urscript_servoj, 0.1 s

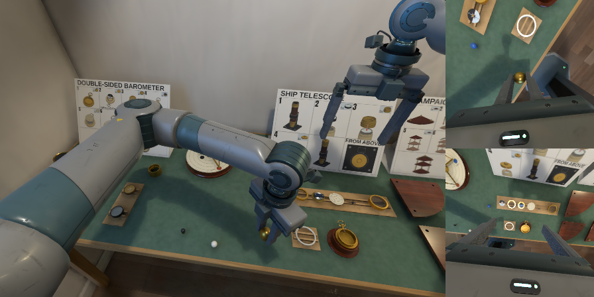R joints 102 43 -84 102 -78 102 -119, 590 -238 305, 0 0 -100, 0 -100 0, 128. L joints 82 9 -90 120 82 -93 61, 406 -56 98, 0 0 -100, -77 -64 0, 32. Torso joints 676. Base. Head 10 42. Camera 138 13 627, 73 13 -67, 17 -99 0
servoj([1.7866, 0.7471, -1.4588, 1.7774, -1.3605, 1.7881, -2.0794]) # right
rq_move(0) # right
servoj([1.4227, 0.1486, -1.5785, 2.0921, 1.4279, -1.6189, 1.0666]) # left
rq_move(191) # left
set_torso([0.676])
set_base([0.000, 0.000, 0.0000])
set_head([0.1729, 0.7328])

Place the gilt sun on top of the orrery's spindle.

servoj([1.4283, 0.1482, -1.5730, 2.0912, 1.4377, -1.6226, 1.0663]) # left
rq_move(255) # left
set_base([0.000, 0.000, -0.0004])
set_head([0.1707, 0.7326])
